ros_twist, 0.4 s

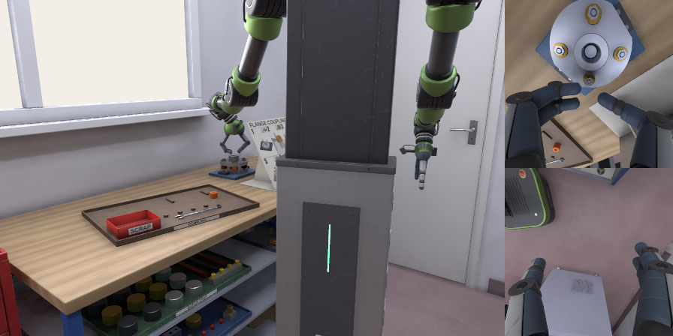R 600 -220 45, 0 0 -100, 100 0 0, 126, tips 0 -75 146, 12 74 147, -12 74 147. L 577 550 110, 0 0 -100, 45 -89 0, 22, tips 0 20 129, 12 -18 131, -12 -19 130. Base. Camera -960 -119 436, 91 35 -23, 35 -94 -1

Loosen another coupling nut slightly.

right_twist: {linear: {x: 0.000, y: 0.000, z: 0.000}, angular: {x: 0.00, y: 0.00, z: 0.00}}
right_gripper: {position: 0.126}
right_thumb: {thumb_x: 0.000, thumb_y: 0.000, thumb_z: 0.000}
right_index: {index_x: 0.000, index_y: 0.000, index_z: 0.000}
right_middle: {middle_x: 0.000, middle_y: 0.000, middle_z: 0.000}
left_twist: {linear: {x: -0.002, y: -0.001, z: -0.067}, angular: {x: 0.00, y: 0.00, z: 0.00}}
left_gripper: {position: 0.022}
left_thumb: {thumb_x: 0.000, thumb_y: 0.000, thumb_z: 0.000}
left_index: {index_x: 0.000, index_y: 0.000, index_z: 0.000}
left_middle: {middle_x: 0.000, middle_y: 0.000, middle_z: 0.000}
cmd_vel: {linear: {x: 0.000, y: 0.000}, angular: {z: 0.000}}
